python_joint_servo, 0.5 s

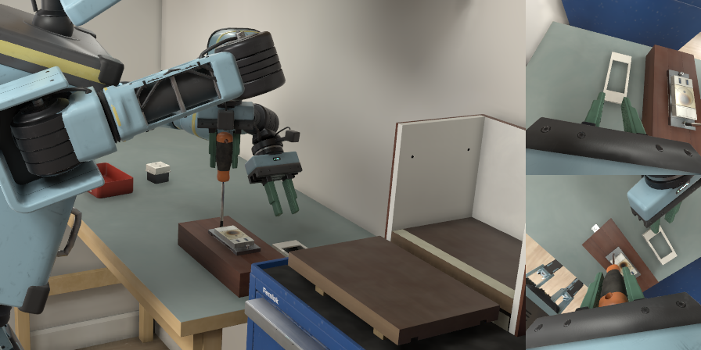R joints 127 2 -102 91 -71 80 11, 411 62 205, 0 -1 -100, 96 -27 0, 33. L joints 80 34 -67 86 -90 62 -38, 559 79 86, 12 -63 -77, -98 -18 0, 30. Torso joints 469. Base. Camera -88 -1563 728, 32 90 -31, 95 -32 5
right.servo_j([2.215, 0.037, -1.773, 1.589, -1.242, 1.400, 0.189])
right.gripper.move(0.033)
left.servo_j([1.403, 0.590, -1.168, 1.502, -1.572, 1.074, -0.663])
left.gripper.move(0.030)
torso.move(0.469)
base.move(0.000, 0.000, 0.000)

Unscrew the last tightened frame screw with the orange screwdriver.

right.servo_j([2.122, 0.062, -1.675, 1.614, -1.344, 1.481, -0.981])
right.gripper.move(0.000)
left.servo_j([1.403, 0.589, -1.168, 1.500, -1.571, 1.074, -0.664])
